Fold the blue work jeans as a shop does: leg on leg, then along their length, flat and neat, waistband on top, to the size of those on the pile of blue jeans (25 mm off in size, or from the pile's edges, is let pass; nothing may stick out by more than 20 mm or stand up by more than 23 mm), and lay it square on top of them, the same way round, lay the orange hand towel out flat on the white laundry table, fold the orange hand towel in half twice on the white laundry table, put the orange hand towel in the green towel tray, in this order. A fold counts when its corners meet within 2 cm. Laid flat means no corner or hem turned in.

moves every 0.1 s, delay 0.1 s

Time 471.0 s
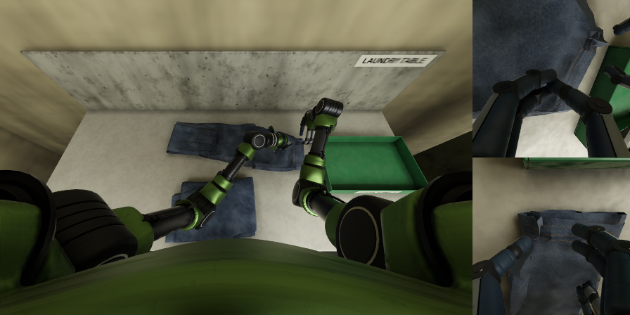C563 R586672368499598479505479402050t500466646i512533647m488533647e563643284 L556674351547586519585450515000t500503643i512498645m488499646e461646273 E500563

hold
R498499499 L497499499
R497499499
hold
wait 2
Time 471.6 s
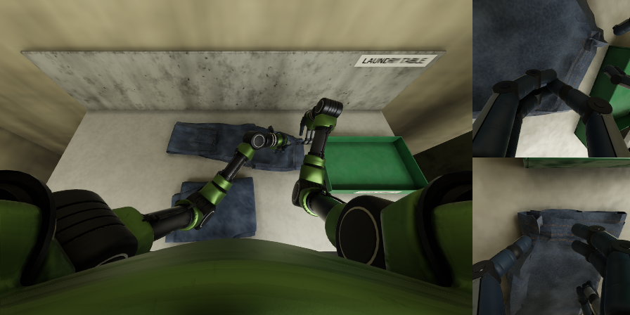C563 R586672368499598479505479402050t500466646i512533647m488533647e562643284 L555673351547586519585450515000t500503643i512498645m488499646e461646272 E500563

hold
R499500499 L501501499
R500502499 L504503498499501500500
R500506499 L508505498
R500509498 L511508497498500500500
R499512498 L514511497498500500500
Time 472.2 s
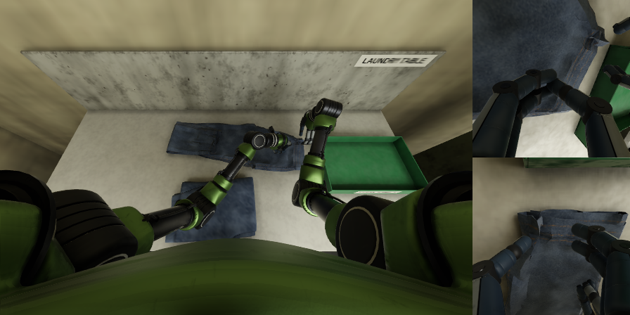C563 R586673368499598479505479402050t500466646i512533647m488533647e562643284 L557674351547586518586450514000t500503643i512498645m488499646e461646273 E500563

R499514498 L516513495497500499500
R499515498 L517514495497500499500
R499516498 L517515495497500499500
R500515498 L516513496498500500500
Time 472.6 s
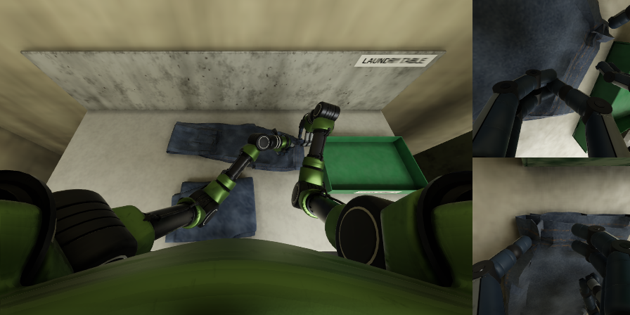C563 R586677368499598479506479402050t500466646i512533647m488533647e562644282 L562679350547587515585451516000t500503643i512498645m488499646e464645274 E500563

R500513498 L514511496498501500500
R499509499 L510509497
R499506499 L507507498499500500500
R498503499
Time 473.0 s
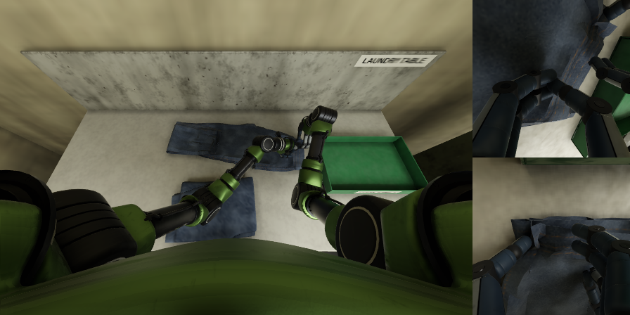C563 R586682367499598479505479402050t500466646i512533647m488533647e561644281 L567683348547587513586451517000t500503643i512498645m488499646e467643276 E500563

hold
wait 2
Rt500499499
R500500499
R500501499
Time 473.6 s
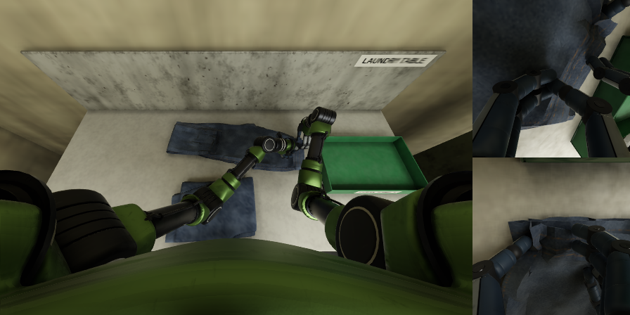C563 R586683367499598479505479402050t500466645i512533647m488533647e561644281 L568684348547587512586451517000t500503643i512498645m488499646e468643276 E500563

R499502499
R499502500
R499502500
R499502499t500498501
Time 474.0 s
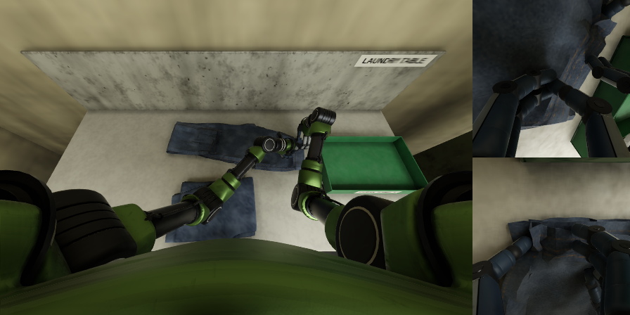C563 R586684368499598479505479402049t500467645i512533647m488533647e561644281 L568684348547587512586451517000t500503643i512498645m488499646e468643276 E500563

hold
hold
Rt500497501
R499502499
Rt500496501
hold
hold
Rt500495502
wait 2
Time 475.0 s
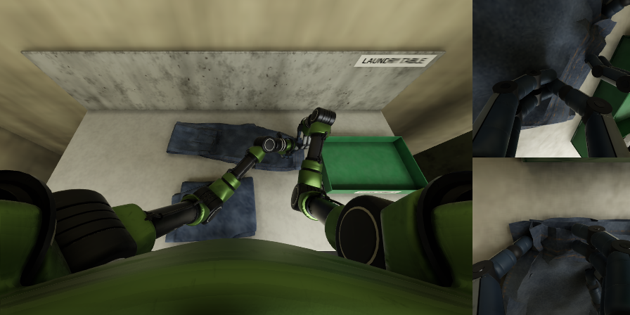C562 R586684368499598480505480402049t500467645i512533647m488533647e561644281 L568684349547587512586451517000t500503643i512498645m488499646e468643277 E500563

hold
Rt500494501 L500500499
L500501499
hold
R499502498 L499501500
Rt500493500 L499501500
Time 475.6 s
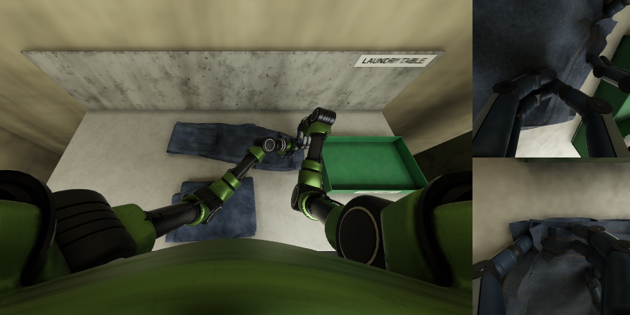C562 R586683368499598480505480402049t500467646i512533647m488533647e562644281 L568685349547587512586451517000t500503643i512498645m488499646e468643277 E500563

L499501500
L499501499
L499501499
L499502499
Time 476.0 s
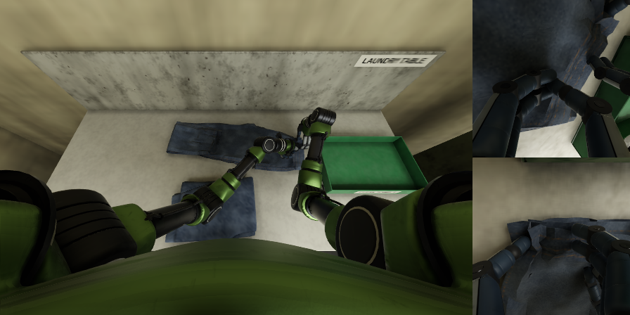C563 R586683368499598480505480402051t500465645i512533647m488533647e561645281 L568685349547587512586451517000t500503643i512498645m488499646e468643277 E500563

hold
L500501500
Rt500496501 L500501500
hold
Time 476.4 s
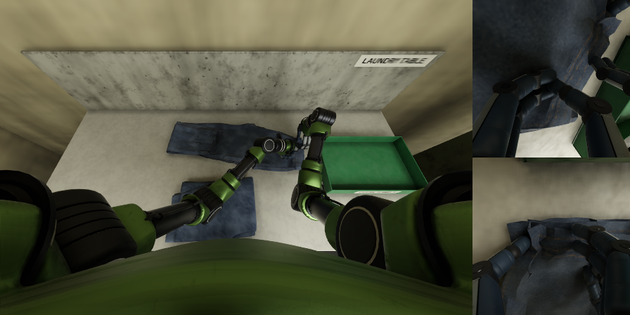C562 R586683368499598480505480402051t500465645i512533647m488533647e561645281 L568686349547587512586451517000t500503643i512498645m488499646e468643277 E500563

L499502498
Rt500497501 L499502495
R499502499 L498502492
L498501490
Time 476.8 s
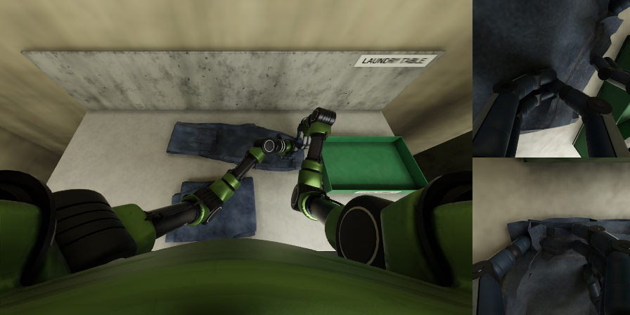C563 R586683368499598480505480402051t500465646i512533647m488533647e561645281 L568686348547587512586451517000t500503643i512498645m488499646e468643276 E500563

L498501490
L499501490
L499501490
L499501490
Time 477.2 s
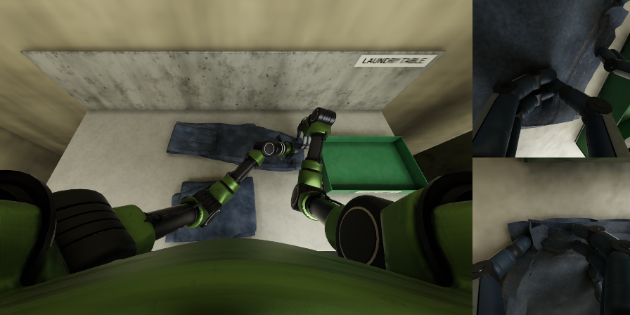C563 R586683368499598480505480402051t500465646i512533647m488533647e562645281 L568687345547587513586451517000t500503643i512498645m488499646e467644274 E500563

L498500490
Rt500497500 L498500490
L498501490
L499501490
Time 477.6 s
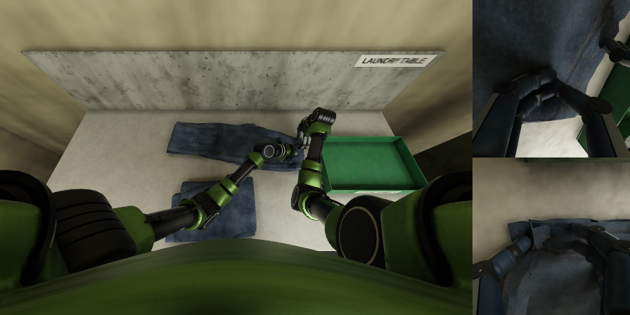C563 R586683368499598480505480402051t500466646i512533647m488533647e562644281 L567687342547587513586451517000t500503643i512498645m488499646e465645272 E500563

L499500491
hold
Rt500497501
hold
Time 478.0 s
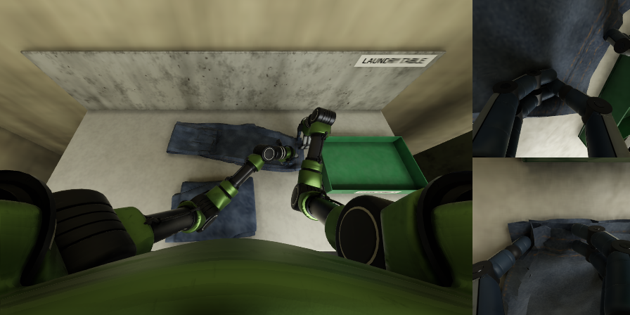C563 R586684368499598480505480402051t500465645i512533647m488533647e562644281 L567687340547587512586451517000t500503643i512498645m488499646e464646271 E500563

hold
R500499499
R500497498500499500500
R500492498501499500500
R499488498502499500500t500498501
R499482499503499500500t500499500
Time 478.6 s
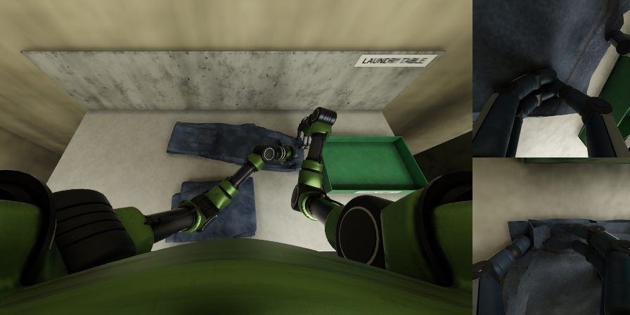C563 R586682367499598480506481402052t500464646i512533647m488533647e561645280 L567687340547587512586451517000t500503643i512498645m488499646e464646270 E500563

R499479500503498500500t500501500
R500479500503498500500t500502499
R500481500t500502499
R500484499502499500500
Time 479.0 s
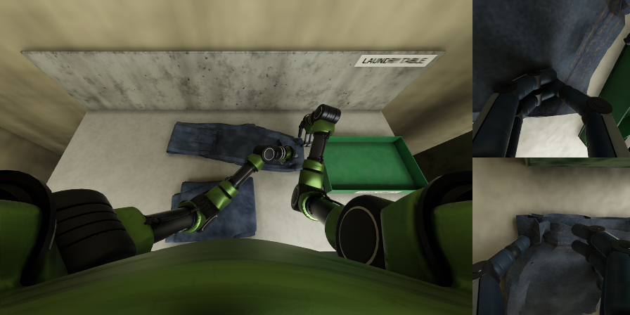C563 R586676368499599484508484402052t500465646i512533647m488533647e562645280 L567687340547587512586451517000t500503643i512498645m488499646e464646270 E500563

R499487499t500501500
hold
hold
hold
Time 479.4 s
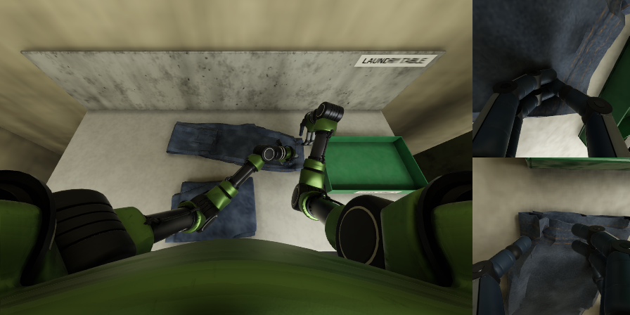C563 R586673368499599485509485401050t500466646i512533647m488533647e562644281 L567687340547587512586451517000t500503643i512498645m488499646e464646270 E500563

hold
hold
L499501499
hold
hold
L500502499
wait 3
R499499499501498500500
R498499498501496500500t500504500i500496500m500496500
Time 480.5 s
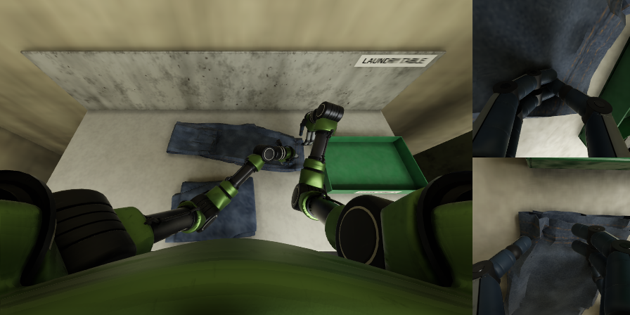C563 R586673368499599485509485402050t500466646i512533647m488533647e562644281 L567687340547587512585451517000t500503643i512498644m488500645e464646270 E500563

R497500497502492501500t500504499i500497499m500497499
R496500496502489501500t500510498i500492499m500492499
R495501495503486501500t500505500i500495500m500495500
R493501495503484501500t500507501i500492501m500492501
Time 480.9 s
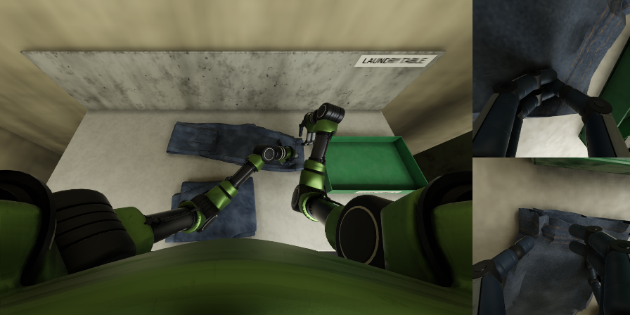C563 R586673367500599487518487402039t500472644i512528646m488528646e562645280 L567687340547587512586451517000t500503643i512498644m488500645e464646270 E500563

R492501494503482502500t500503501i500496500m500496500
R492501494503481502500t500507500i500492500m500492500
R492501493504481502500t500505500m500495500
R492501493504481502500t500505500m500495500
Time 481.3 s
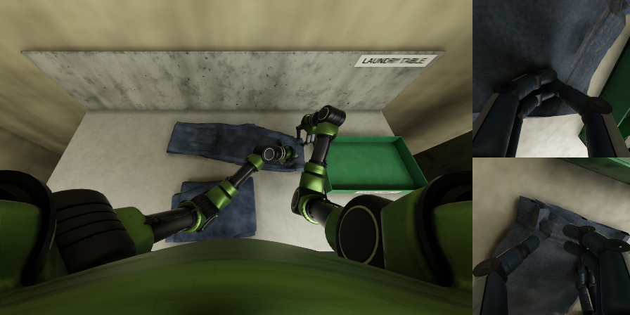C563 R583673366501600491537491408026t500478645i512521647m488521646e562646277 L567687340547587512586451517000t500503643i512498644m488500645e464646271 E500563

R493501493503481502500t500505500i500495500m500495500
R493502493503481502500t500505500i500495500m500495500
R493504494503481502500t500505500i500495500m500495500
R492508495504481503500t500505500i500495500m500495500
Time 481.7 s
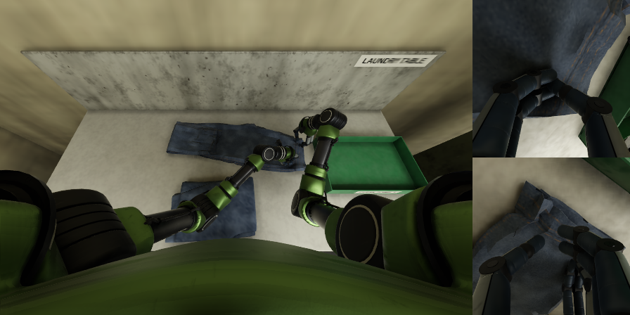C563 R581674364500600494556495417014t500484645i512515647m488516647e562646275 L567687340547587512586451517000t500503643i512498644m488500645e464646271 E500563

R492513496504482505500t500505500i500495500m500495500
R492516496503482506500t500505500i500495500m500495500
R493517497503484506500t500505500i500495500m500495500
R494516497502486505500t500505500i500495500m500495500
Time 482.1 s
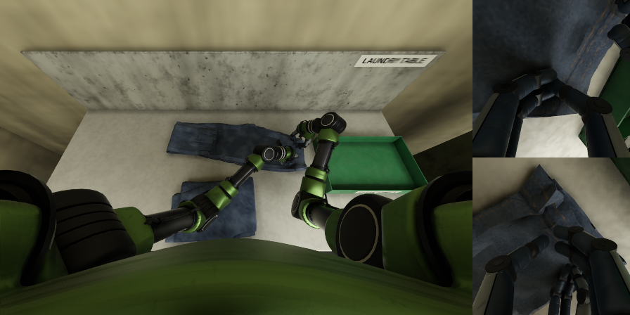C563 R578678363496600498572502431003t500490645i512510647m488510647e562647274 L567687340547587512586451517000t500503643i512498644m488500645e464646271 E500563

R495513498502489504500t500504500i500495500m500495500
R496509498502492503500t500505498i500496498m500496498
R497505499501495502500t500512494i500490496m500490496
Rt500520489i500484492m500484492
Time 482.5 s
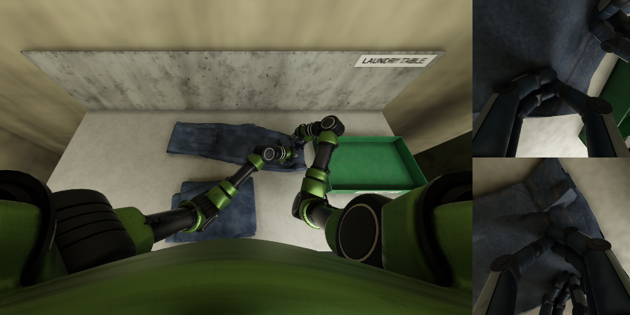C563 R577683363492600500580506440000t500495645i512505646m488505646e562647273 L567687340547587512586451517000t500503643i512498644m488500645e464646271 E500563

R499500499500499500500t500522487i500482491m500482491
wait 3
R499500499
hold
R499501499
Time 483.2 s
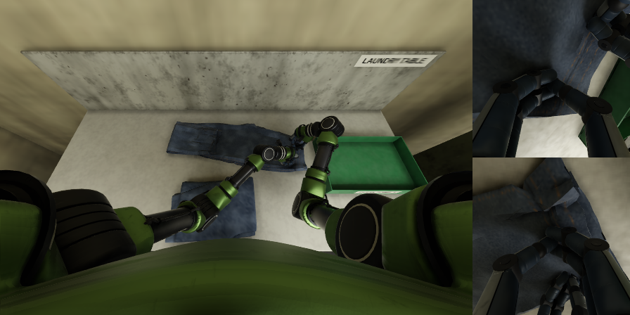C563 R577683362491600500581507441000t500499643i512502645m488502645e562647273 L567687340547587512586451517000t500503643i512498644m488500645e464646271 E500563

hold
R499501500
R499501500
R500501500
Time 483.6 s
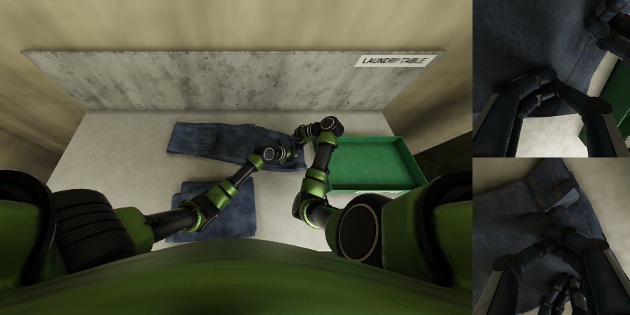C563 R576684362491600500581507441000t500499643i512502645m488502645e562647273 L567687340547587512586451517000t500503643i512498644m488500645e464646271 E500563

R500501499
R500501499
R500501501
R503501504
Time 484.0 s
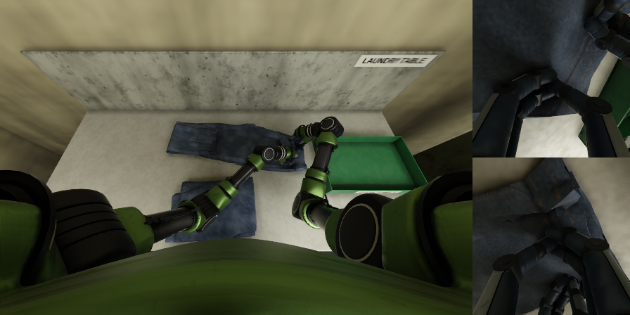C563 R577684363491600500581507441000t500499643i512502645m488502645e562647273 L567687340547587512586451517000t500503643i512498644m488500645e464646271 E500563

R505501507
R507501508
R507501509
R507500509
